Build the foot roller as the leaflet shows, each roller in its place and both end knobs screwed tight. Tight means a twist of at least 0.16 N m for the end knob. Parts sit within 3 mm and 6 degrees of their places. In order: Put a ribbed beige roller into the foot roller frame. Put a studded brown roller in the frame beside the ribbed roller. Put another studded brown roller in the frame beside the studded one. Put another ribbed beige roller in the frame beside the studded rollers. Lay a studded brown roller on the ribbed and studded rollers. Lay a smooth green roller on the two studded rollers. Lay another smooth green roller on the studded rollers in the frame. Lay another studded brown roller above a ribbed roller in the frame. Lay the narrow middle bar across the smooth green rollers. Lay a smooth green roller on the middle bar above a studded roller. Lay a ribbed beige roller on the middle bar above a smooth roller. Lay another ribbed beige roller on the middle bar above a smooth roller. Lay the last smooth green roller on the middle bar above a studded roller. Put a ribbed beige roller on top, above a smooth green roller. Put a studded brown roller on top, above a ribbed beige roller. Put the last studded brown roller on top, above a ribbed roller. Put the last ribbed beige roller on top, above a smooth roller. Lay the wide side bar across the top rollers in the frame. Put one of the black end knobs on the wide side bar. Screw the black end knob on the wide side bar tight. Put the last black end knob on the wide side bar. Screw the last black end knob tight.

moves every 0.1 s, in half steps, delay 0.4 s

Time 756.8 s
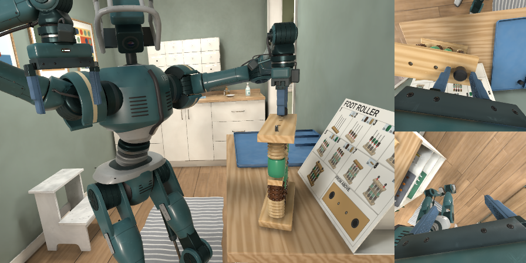C515 R430520390500600498434499425110e358484396 L558540443500600501530500595045e558512513

L500500500499436502500
L500500500500436500500
L500500500500436500500
L500500500500436500500
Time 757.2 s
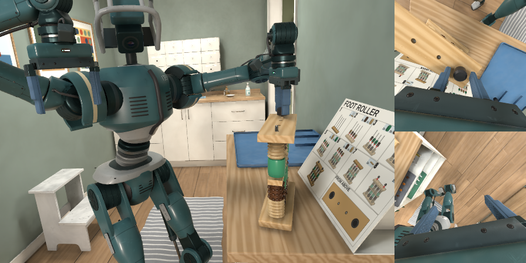C515 R430520390500600498434499425110e358484396 L558540442499600500484500599045e558512514

L500500500500436500500
L500500500500436500500
L500500500500436500500
L500500500500436500500
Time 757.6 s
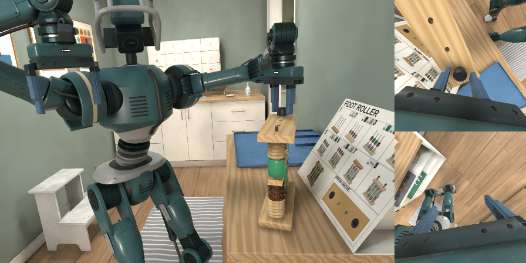C515 R430520390500600498434499425110e358484396 L559540442499600499441500581045e558511514

L500500500500436500500
L500500500500436500500
L500500500500438500500
L501500498500436500500
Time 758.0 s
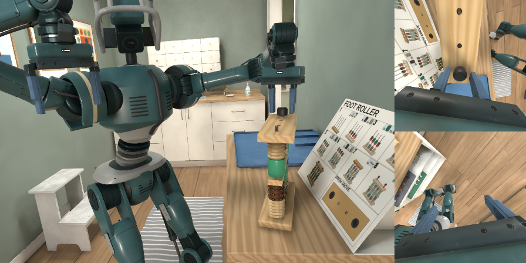C515 R430520390500600498434499425110e358484396 L559540442499600499411500546045e558511514

L501500498500436500500
L500500500499436502500
L500500500499438502500
L500500500500436500500
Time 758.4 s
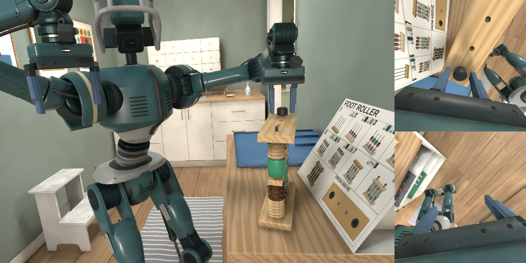C515 R430520390500600498434499425110e358484396 L559540442500600499400500508045e558511514

L500500500500446500500
L500500500500468500500
hold
hold
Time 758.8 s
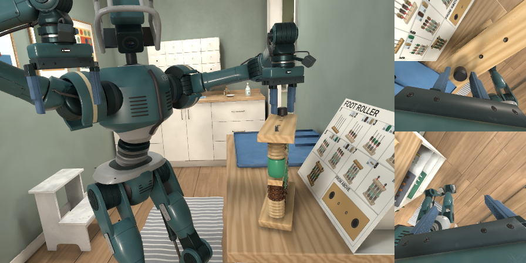C515 R430520390500600498434499425110e358484396 L560540443499600498407499462045e558511515

hold
L497500500
hold
hold
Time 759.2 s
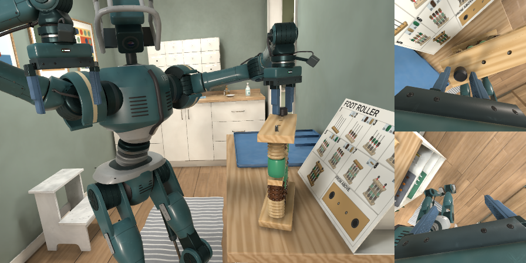C515 R430520390500600498434499425110e358484396 L560541443500600498417499445045e558510515

hold
L500500500500500500496
hold
L500500500500500500496
hold
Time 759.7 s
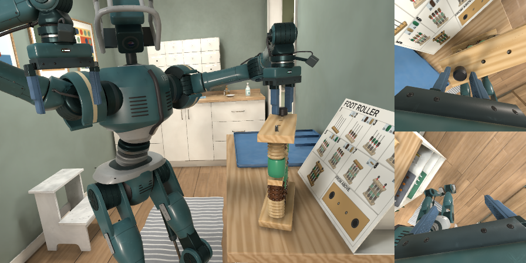C515 R430520390500600498434499425110e358484396 L559541443500600498417499445045e558510515

L500500500500500500496
hold
L500500500500500500496
hold
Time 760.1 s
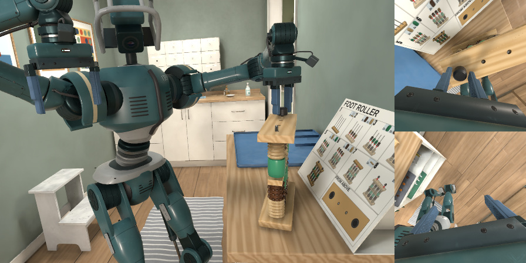C515 R430520390500600498434499425110e358484396 L559541443500600498417499445039e558510515

L500500500500500500496
hold
hold
hold
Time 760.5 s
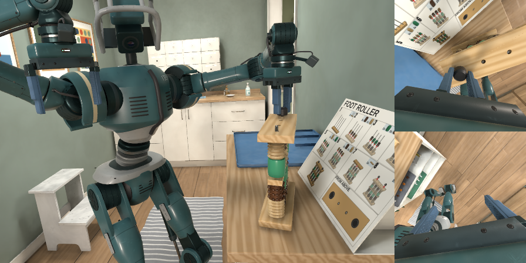C515 R430520390500600498434499425110e358484396 L559541443500600498417499445031e558510515

L500500500500500500496
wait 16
L500500500500512500500
L500500500500544500500
L500500500500570500500
L500500500500580500500
L500500500500582500500
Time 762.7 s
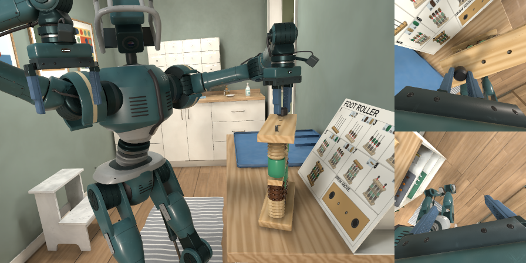C515 R430520390500600498434499425110e358484396 L560541443500600498416499445029e558510515

L500500500500584500500
L500500500500584500500
L501500498500584500500
L501500498500582500500
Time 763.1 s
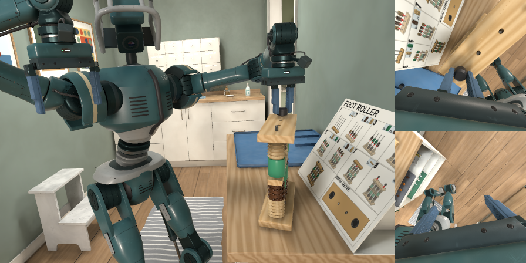C515 R430520390500600498434499425110e358484396 L559541443499600499400499491029e558511514

L501500498498582499500
L500500500498582499500
L500500500498584499500
L500500500498584499500
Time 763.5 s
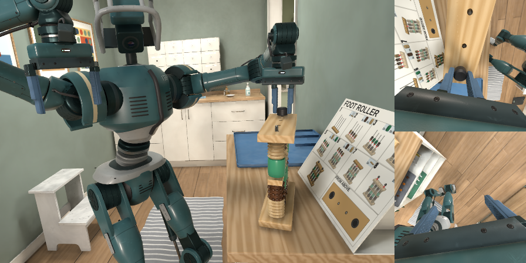C515 R430520390500600498434499425110e358484396 L559541442498600500417499555029e558512513

L500500500498582499500
L500500500500582500500
L500500500500584500500
L500500500498582499500
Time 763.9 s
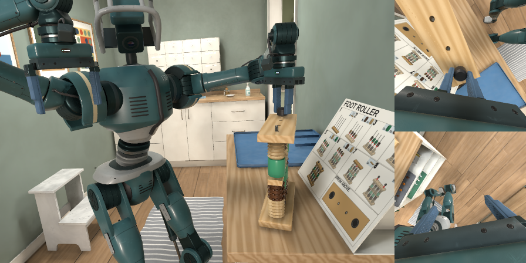C515 R430520390500600498434499425110e358484396 L559541442499600500462499593029e558513513

L500500500498582499500
L500500500500582500500
L500500500500584500500
L500500500500582500500
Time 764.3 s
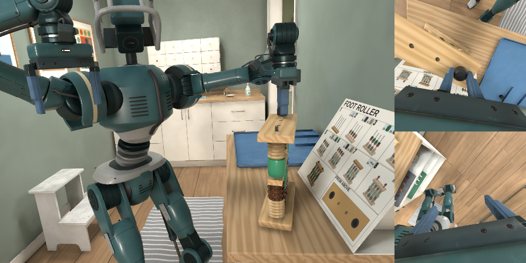C515 R430520390500600498434499425110e358484396 L558541443499600501521500598029e558513513

L500500500500570500500
L500500500500540500500
L500500500500514500500
hold
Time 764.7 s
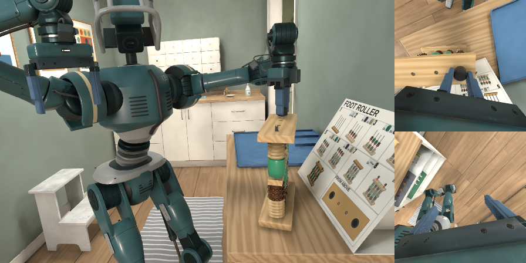C515 R430520390500600498434499425110e358484396 L558541443500600501572500569029e558514512

hold
L500500500500500500516
hold
hold
